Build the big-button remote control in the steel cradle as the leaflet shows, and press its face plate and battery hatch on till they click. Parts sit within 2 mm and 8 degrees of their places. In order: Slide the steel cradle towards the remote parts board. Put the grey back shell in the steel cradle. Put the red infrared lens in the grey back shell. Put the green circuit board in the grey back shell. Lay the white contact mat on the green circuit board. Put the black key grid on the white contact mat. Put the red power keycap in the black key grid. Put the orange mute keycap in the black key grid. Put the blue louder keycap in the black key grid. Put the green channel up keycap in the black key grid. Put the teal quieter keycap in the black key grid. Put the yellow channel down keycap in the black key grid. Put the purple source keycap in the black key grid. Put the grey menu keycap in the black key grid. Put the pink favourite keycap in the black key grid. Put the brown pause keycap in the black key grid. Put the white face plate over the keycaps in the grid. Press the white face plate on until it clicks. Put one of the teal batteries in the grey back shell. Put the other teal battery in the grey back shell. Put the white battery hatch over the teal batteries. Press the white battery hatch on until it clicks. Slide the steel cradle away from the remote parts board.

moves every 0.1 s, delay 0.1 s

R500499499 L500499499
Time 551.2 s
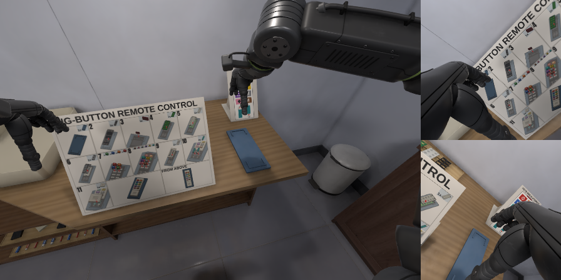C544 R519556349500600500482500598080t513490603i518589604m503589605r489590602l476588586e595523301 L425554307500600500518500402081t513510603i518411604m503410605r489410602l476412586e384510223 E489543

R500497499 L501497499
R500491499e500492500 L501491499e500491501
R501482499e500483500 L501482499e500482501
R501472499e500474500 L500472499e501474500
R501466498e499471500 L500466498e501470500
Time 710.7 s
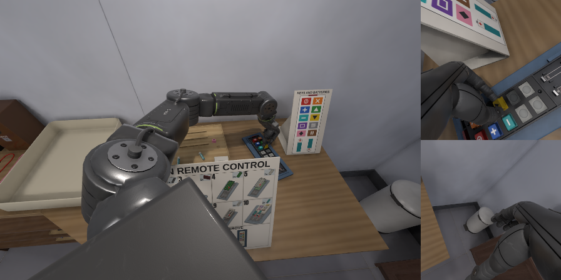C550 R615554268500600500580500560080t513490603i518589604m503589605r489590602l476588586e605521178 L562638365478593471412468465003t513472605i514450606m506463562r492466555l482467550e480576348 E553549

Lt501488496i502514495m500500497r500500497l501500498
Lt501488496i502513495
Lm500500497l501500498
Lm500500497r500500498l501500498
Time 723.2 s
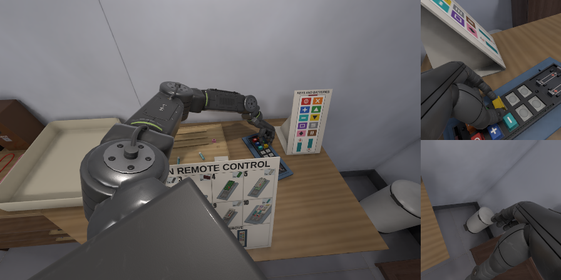C550 R615554268500600500580500560080t513490603i518589604m503589605r489590602l476588586e605521178 L561639366504590456403494478008t513475604i513446605m506463563r492466555l482467550e474572350 E553549

hold
L499500498501498499500
L499500497501496499500t499499500i500503500
Lt499496500i500505500
Li501505500
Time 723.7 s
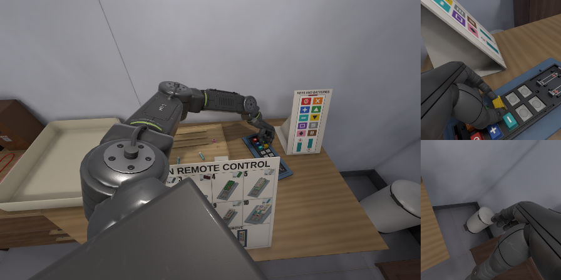C550 R615554268500600500580500560080t513490603i518589604m503589605r489590602l476588586e605521178 L561639366506590457403495476007t513474604i513447606m506463563r492466555l482467550e474572350 E553549

Li501505500
Lt500497501
Lt500499500
Lt501495499i501507498m500500499
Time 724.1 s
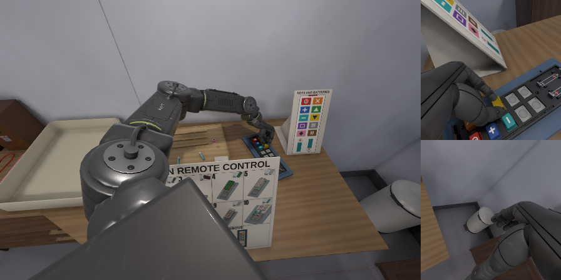C550 R615554268500600500580500560080t513490603i518589604m503589605r489590602l476588586e605521178 L561639366507590457403495475002t512472605i514451606m505463563r492466555l482467550e473571350 E553549

Lt501489497i501512496m500500497r500500498l501500498
Lt501487496i502514495
Lm500500497r500500497
Lt501489496i502512495m500500497l501500498
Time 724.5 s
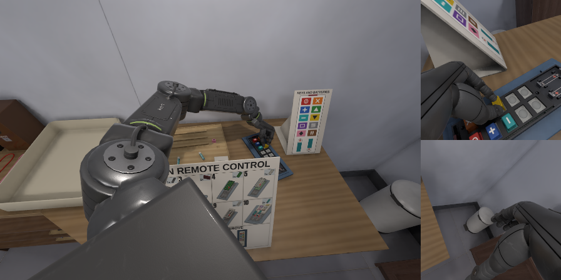C550 R615554268500600500580500560080t513490603i518589604m503589605r489590602l476588586e605521178 L561639366507590457403495475000t513470604i514452606m506463560r492466553l482467548e473571350 E553549

Lt501491497i502511496r500500498
Lt501492497i502510496m500500497r500500498l500500498
Lt501491497i502511496r500500498l500500498
Lt501490497i502512496m500500497r499500498
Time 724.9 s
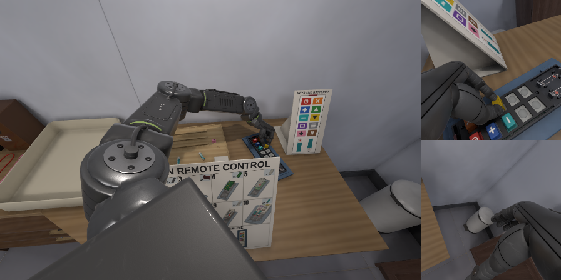C550 R615554268500600500580500560080t513490603i518589604m503589605r489590602l476588586e605521178 L561639366507590457403495475000t513470604i514452606m506462558r492466551l482467546e473571350 E553549

Lt501489496i501513495r499500498l500499498
Lm500500498r500500498
Lm500500498r500499498l500499498
Lm500500498
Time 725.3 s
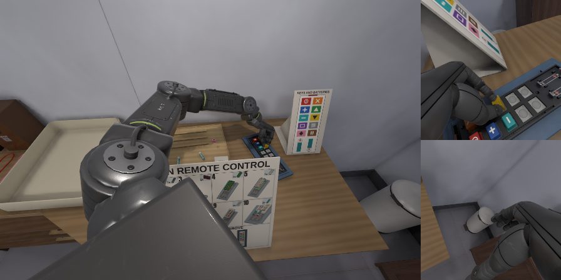C550 R615554268500600500580500560080t513490603i518589604m503589605r489590602l476588586e605521178 L561639366507590457403495475000t513469604i513452606m506462555r492466549l481466544e473571350 E553549

Lm499500498l500499499
Lr500499499
hold
hold
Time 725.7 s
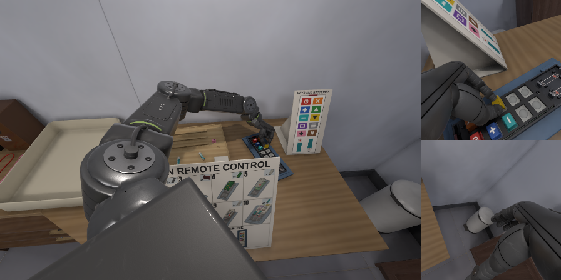C550 R615554268500600500580500560080t513490603i518589604m503589605r489590602l476588586e605521178 L561639366507590457403495475000t513469604i513452606m506462553r492465547l481465543e473571350 E553549

Lr499499499
hold
hold
hold
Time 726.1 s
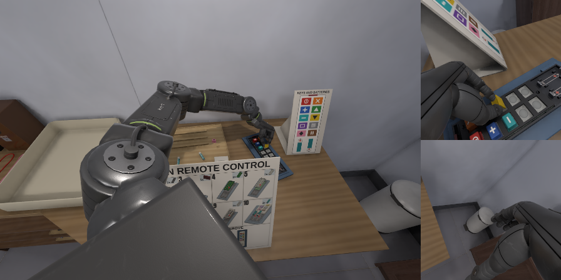C550 R615554268500600500580500560080t513490603i518589604m503589605r489590602l476588586e605521178 L561639366507590457403495475000t513469604i513452606m506462553r491464547l481465543e473571350 E553549

hold
hold
hold
hold
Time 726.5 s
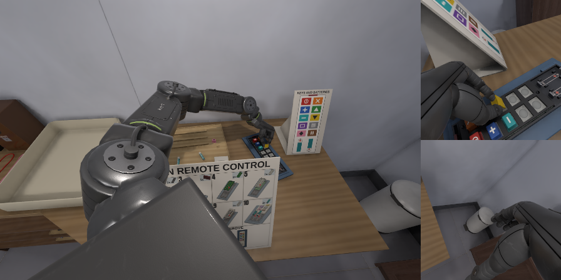C550 R615554268500600500580500560080t513490603i518589604m503589605r489590602l476588586e605521178 L561639366507590457403495475000t513469604i513452606m506462553r491464547l481465543e473571350 E553549

hold
hold
hold
hold
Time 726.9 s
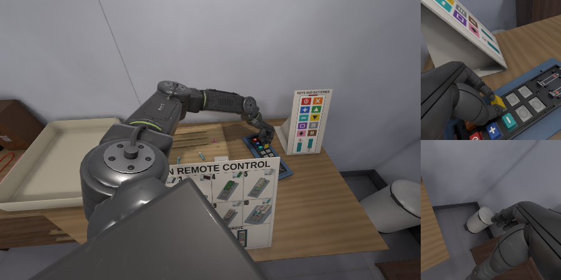C550 R615554268500600500580500560080t513490603i518589604m503589605r489590602l476588586e605521178 L561639366507590457403495475000t513469604i513452606m506462553r491464547l481465543e473571350 E553549

hold
hold
hold
hold
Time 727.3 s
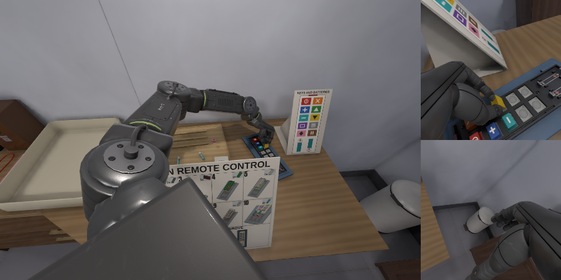C550 R615554268500600500580500560080t513490603i518589604m503589605r489590602l476588586e605521178 L561639366507590457403495475000t513469604i513452606m506462553r491464547l481465543e473571350 E553549

hold
hold
hold
hold
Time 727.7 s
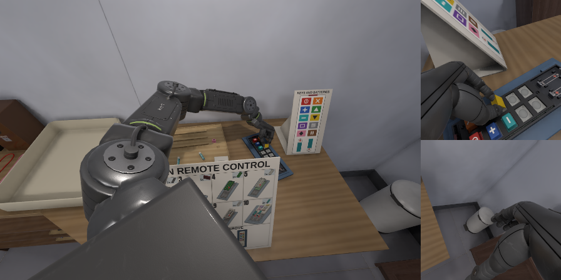C550 R615554268500600500580500560080t513490603i518589604m503589605r489590602l476588586e605521178 L561639366507590457403495475000t513469604i513452606m506462553r491464547l481465543e473571350 E553549

hold
hold
hold
hold
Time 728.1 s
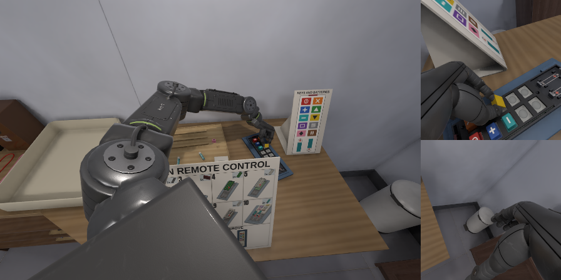C550 R615554268500600500580500560080t513490603i518589604m503589605r489590602l476588586e605521178 L561639366507590457403495475000t513469604i513452606m506462553r491464547l481465543e473571350 E553549

hold
hold
hold
hold
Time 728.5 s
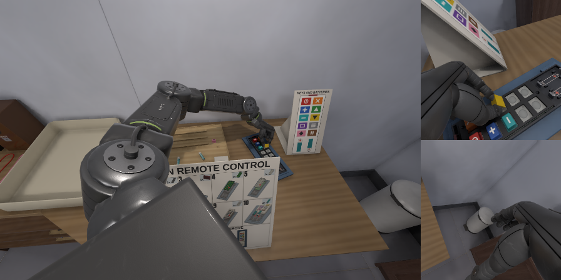C550 R615554268500600500580500560080t513490603i518589604m503589605r489590602l476588586e605521178 L561639366507590457403495475000t513469604i513452606m506462553r491464547l481465543e473571350 E553549

hold
hold
hold
hold
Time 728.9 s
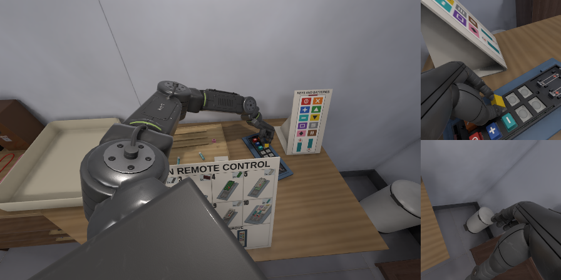C550 R615554268500600500580500560080t513490603i518589604m503589605r489590602l476588586e605521178 L561639366507590457403495475000t513469604i513452606m506462553r491464547l481465543e473571350 E553549

hold
hold
hold
hold
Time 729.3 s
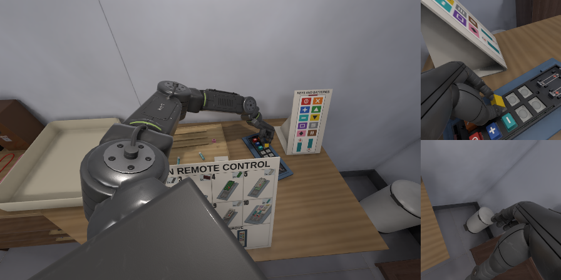C550 R615554268500600500580500560080t513490603i518589604m503589605r489590602l476588586e605521178 L561639366507590457403495475000t513469604i513452606m506462553r491464547l481465543e473571350 E553549

hold
hold
hold
hold
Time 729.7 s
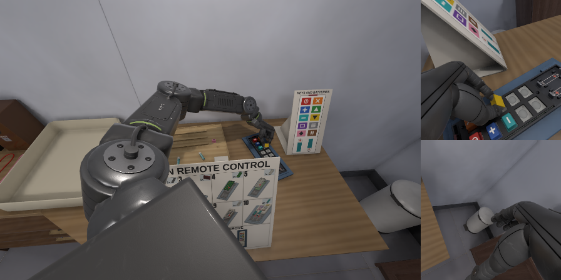C550 R615554268500600500580500560080t513490603i518589604m503589605r489590602l476588586e605521178 L561639366507590457403495475000t513469604i513452606m506462553r491464547l481465543e473571350 E553549

hold
hold
hold
hold
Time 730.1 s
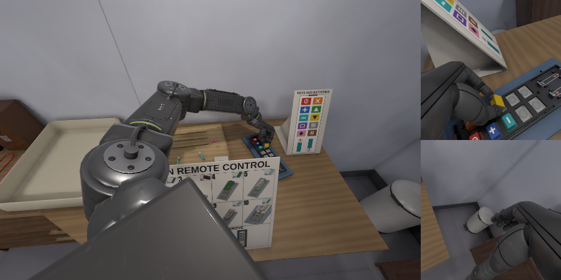C550 R615554268500600500580500560080t513490603i518589604m503589605r489590602l476588586e605521178 L561639366507590457403495475000t513469604i513452606m506462553r491464547l481465543e473571350 E553549

hold
hold
hold
hold
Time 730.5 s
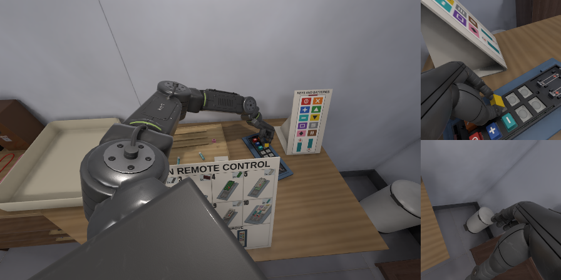C550 R615554268500600500580500560080t513490603i518589604m503589605r489590602l476588586e605521178 L561639366507590457403495475000t513469604i513452606m506462553r491464547l481465543e473571350 E553549

hold
hold
hold
hold
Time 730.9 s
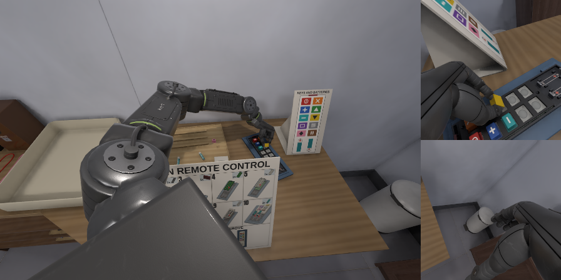C550 R615554268500600500580500560080t513490603i518589604m503589605r489590602l476588586e605521178 L561639366507590457403495475000t513469604i513452606m506462553r491464547l481465543e473571350 E553549

hold
hold
hold
hold
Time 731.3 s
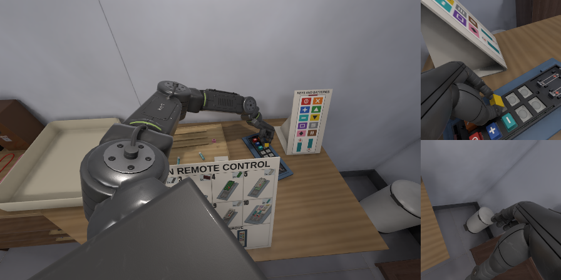C550 R615554268500600500580500560080t513490603i518589604m503589605r489590602l476588586e605521178 L561639366507590457403495475000t513469604i513452606m506462553r491464547l481465543e473571350 E553549

hold
hold
Li502514495
hold
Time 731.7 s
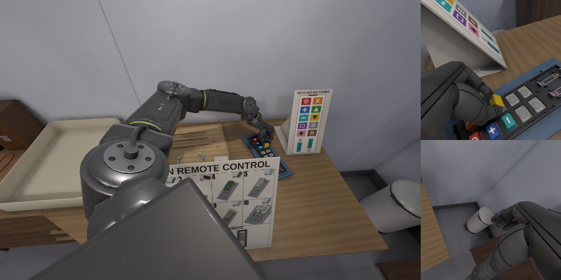C550 R615554268500600500580500560080t513490603i518589604m503589605r489590602l476588586e605521178 L561639366507590457403495475000t513469604i513452606m505462553r491464547l481465543e473571350 E553549

hold
L499496499
L499492499
L499486499t501490497i502513495
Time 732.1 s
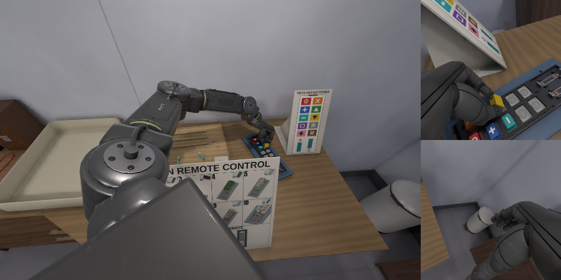C550 R615554268500600500580500560080t513490603i518589604m503589605r489590602l476588586e605521178 L561639365507590457403495475000t512469604i513452606m505462553r491464547l481465543e473571350 E553549

L499483499t501491497
L499486500i502512496
hold
Li502511496
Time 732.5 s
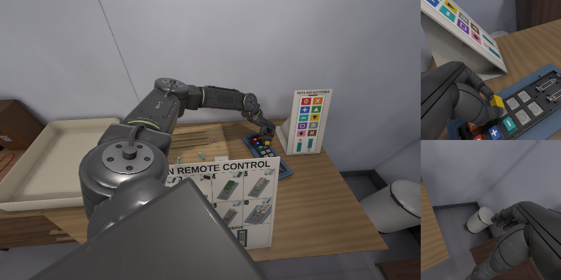C550 R615554268500600500580500560080t513490603i518589604m503589605r489590602l476588586e605521178 L561635366507590457403495475002t512471604i513451606m505462553r491464547l481465543e471569351 E553549

hold
L500498499t502490497i502511496
Ll501500500
L499498499501500500500t502488497i502514496
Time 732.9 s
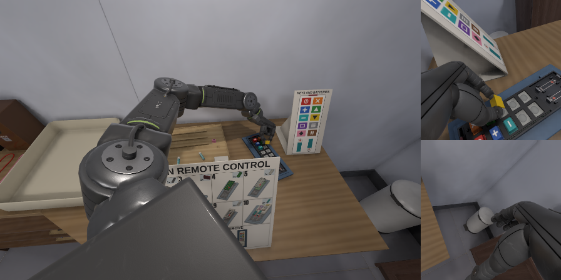C550 R615554268500600500580500560080t513490603i518589604m503589605r489590602l476588586e605521178 L561634366507590457403495475003t512472605i513450606m505462553r491464547l481465543e471569351 E553549

L494499498504500501500t502486496i502515495
L488499497509501503500e489488502
L479498496515503505500t502487496i502513495e482482503
L472498495520505506500t502490497i502511497r500500501e478478503
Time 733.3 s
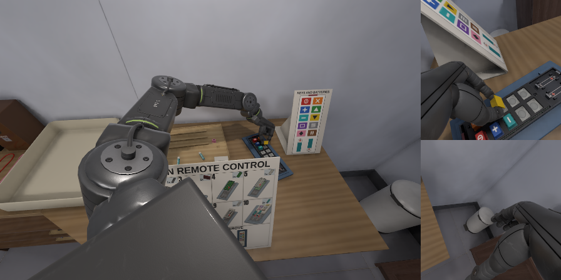C550 R615554268500600500580500560080t513490603i518589604m503589605r489590602l476588586e605521178 L559634365505592462403495475005t512473605i513450607m505462553r491464547l482465543e470568351 E553549

L467498494524506507500t501491497i501509497m500500501l500501501
L465499494526506508500t501490497i502510497m500500502r500501502
L465499494526506508500
L465500494526506508500t501487496i502512496
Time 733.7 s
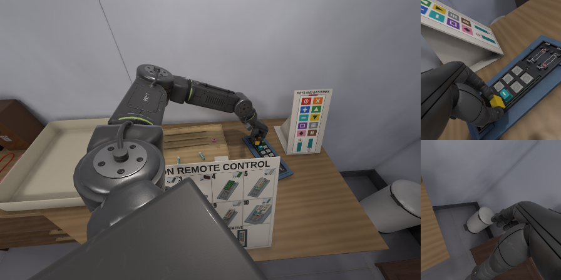C550 R615554268500600500580500560080t513490603i518589604m503589605r489590602l476588586e605521178 L549634365496599486402493479005t512473605i513450607m505462554r491465548l482466544e462561352 E553549

L465500493527506507500t502484495i502515495m500500499r500499500
L465499493527506507500i502516495r500499499
L464499494528506506500l500499499
L464499494527506506500m500500499
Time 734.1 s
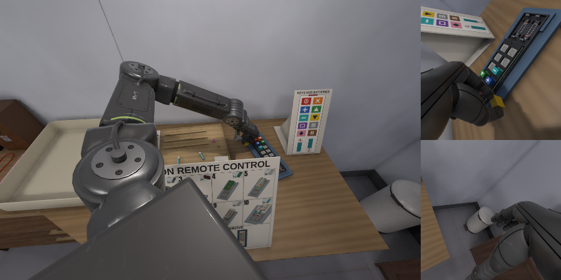C550 R615554268500600500580500560080t513490603i518589604m503589605r489590602l476588586e605521178 L538635364488598514402491483004t512473605i513450607m505462554r491464548l482466544e453558350 E553549

L465500494528506506500t502486496i503514495r500500499
L465500494528506506500t501488497i502513496
L465500495528506505500t501489497i501511496
L465500495528506504500t502490497i501510497m500500501r500500501l501500501
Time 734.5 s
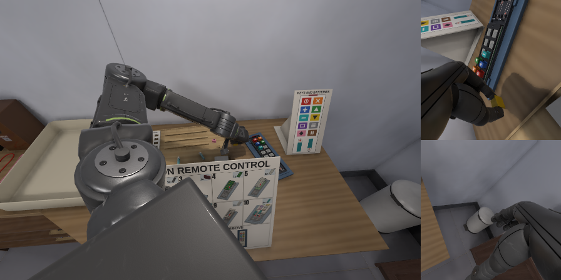C550 R615554268500600500580500560080t513490603i518589604m503589605r489590602l476588586e605521179 L527635364484589543402489486005t512473605i513450607m505462553r491464547l481465543e445558348 E553549

L464501494527506504500t502491497i502509497l501501501
L464502494527505504500t501491498i501508498m500501502r500501502l501501502
L464504495527505504500t501490497i501510497
L466508495526505504500t501485496i502514496
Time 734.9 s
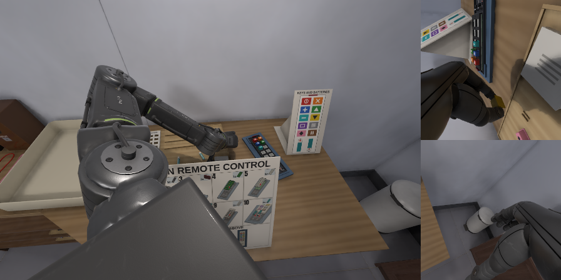C550 R615554268500600500580500560080t513490603i518589604m503589605r489590602l476588586e606521179 L514635363484570570401488489005t512473605i513449607m505463555r491465549l482466545e437559344 E553549

L474514496521504502500t501486496i502514495m500499499r500499499l500500499
L484518496513503501500t501487496
L492516497t502489497i502512496r500499498
L497510499503501501500t502490497i502510497r500500499
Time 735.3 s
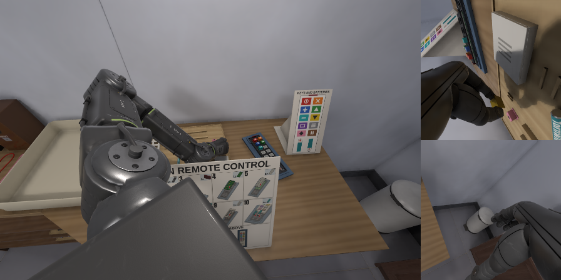C550 R615554268500600500580500560080t513490603i518589604m503589605r489590602l476588586e606521179 L508638363486556582401489491005t512473605i513450606m505462554r491464548l482466544e437561344 E553549

L499504499t501489497i502512497
Lt501488496i502512496
Ll500499500
Lt501489497i501511496
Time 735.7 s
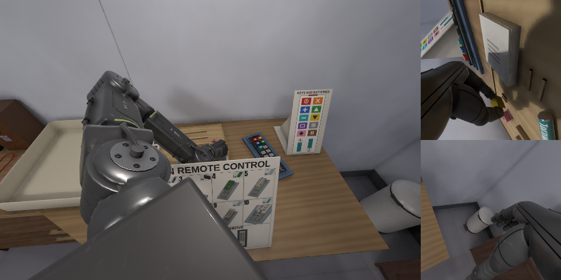C550 R615554268500600500580500560080t513490603i518589604m503589605r489590602l476588586e605521179 L507640363486555583401488491005t512473605i513450607m505462554r491464548l482466544e438562344 E553549

hold
L500501499t502485495i502515495
L500504498t502484495
L500506498m500500499
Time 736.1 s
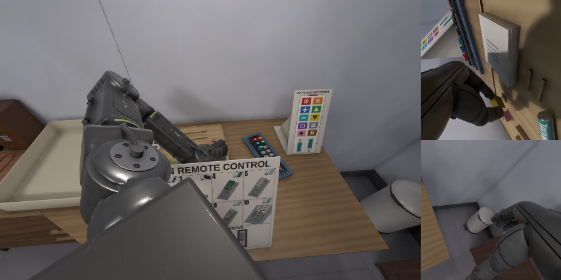C550 R615554268500600500580500560080t513490603i518589604m503589605r489590602l476588586e606521179 L507641363486555582401488491004t513473605i513449606m505462554r491464548l482465543e438563344 E553549

L500506498i503516495l500500499
L500505497500500499500
L500503497t501485495
L500502496t501486496i501515495
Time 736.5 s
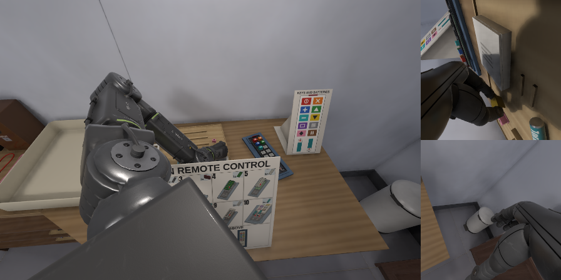C550 R615554268500600500580500560080t513490603i518589604m503589605r489590602l476588586e605521179 L508643362486555582401488491004t513473605i514449607m505462553r491464547l481465543e439564345 E553549

Lt501490497i501511496
L499501497t501497499i501504499
Lt501500500i501499500
Lt501501500i501499500
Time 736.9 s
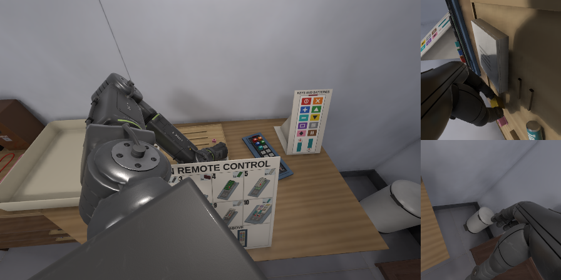C550 R615554268500600500580500560080t513490603i518589604m503589605r489590602l476588586e606521179 L508643362486555583401489491006t512474605i514449607m505462553r491464547l481465543e439564345 E553549

Lt501501500i500498500
Lt500502500i500498500
Lt500505499i499493499m500500501r500500501l500500501
L500499499t500508500i499492499m500499503r500501504
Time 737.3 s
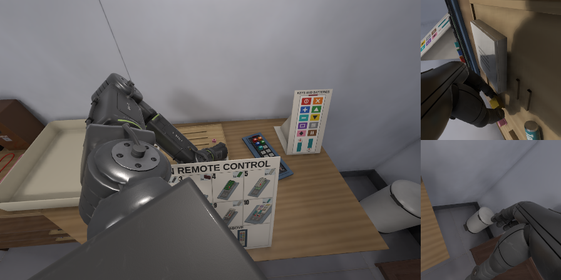C550 R615554268500600500580500560080t513490603i518589604m503589605r489590602l476588586e606521179 L507643361486555582401489491009t512476605i514446607m505462553r491464547l481465543e439564345 E553549

Lt500505500i499495499m500501506r500501503l501502504
Lt500501500m500500505r500503504l501503504
Lm500500504r500502503l501501504
Lm500501503r500501503l500500503
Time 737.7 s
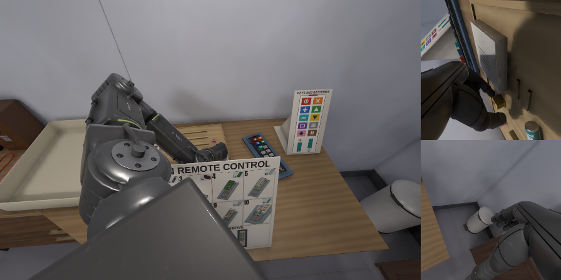C550 R615554268500600500580500560080t513490603i518589604m503589605r489590602l476588586e606521179 L507643361486555582401489491017t512481605i513440606m505462558r492467552l482467547e439564345 E553549

L500498499i499501500m500501503
L500494499
L500489499499500500500i500501500r500500501l500500501
L499486500495499499500m500500501r500500501
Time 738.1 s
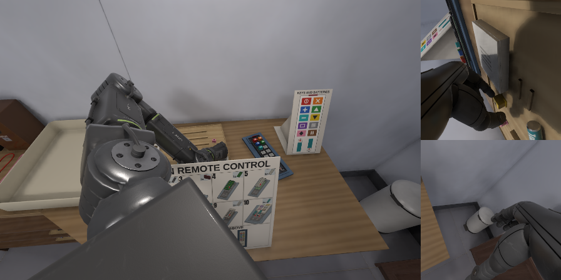C550 R615554268500600500580500560080t513490603i518589604m503589605r489590602l476588586e605521179 L508642361486555582401489491015t512480605i512441606m505463561r492467554l482467549e439564345 E553549

L499487501489500498500
L499489502482500497500r500499501
L499491502476500496500
L499492502472500495500
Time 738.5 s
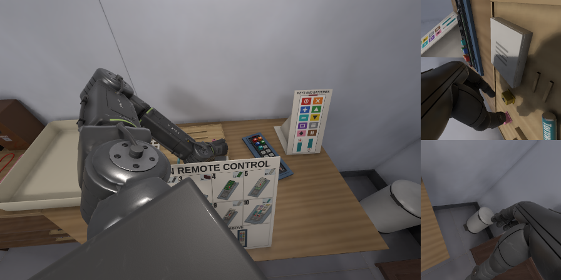C550 R615554268500600500580500560080t513490603i518589604m503589605r489590602l476588586e606521179 L507639362487567573401489492015t512480605i513441606m505464562r492466555l482467550e433559342 E553549

L499493502470500494500
L499493502470500494500
L499494503469500494500
L499494503470500494500
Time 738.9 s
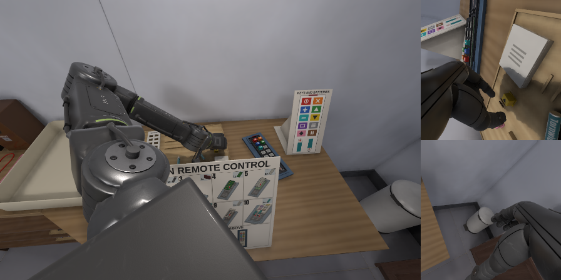C550 R615554268500600500580500560080t513490603i518589604m503589605r489590602l476588586e606521179 L507638362490585551400491495015t512480605i513441606m505464562r492466555l482467550e428555340 E553549

L500494504469500494500
L500494503470500493500
L500494504471499493500
L501495503476499494500
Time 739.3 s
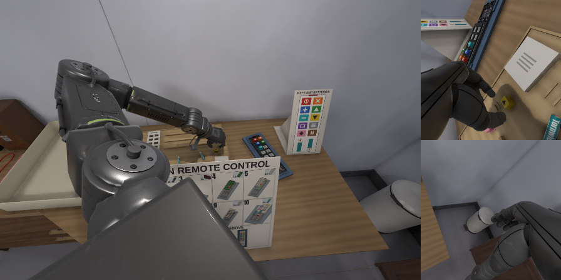C550 R615554268500600500580500560080t513490603i518589604m503589605r489590602l476588586e606521179 L507638362496598518400496497015t512480605i513441606m505464562r492466555l482467550e426552338 E553549

L502496502481499495500
L501497500488500497500
L501498499493500498500
hold
